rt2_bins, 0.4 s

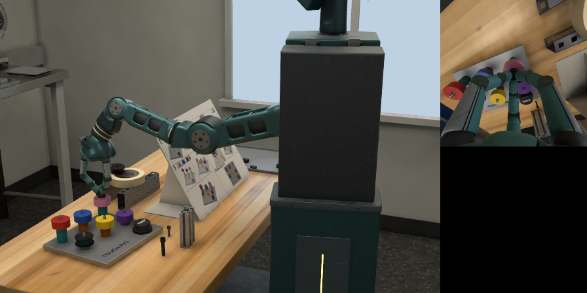R 175 638 113, 0 0 -100, 32 -95 0, 7, tips 0 -12 152, 11 6 152, -10 6 152. Base. Camera -1418 2 780, 94 17 -31, 17 -98 -1

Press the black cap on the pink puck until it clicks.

0 128 128 120 128 128 128 255 128 133 126 123 125 125 133 124 125 128 128 128
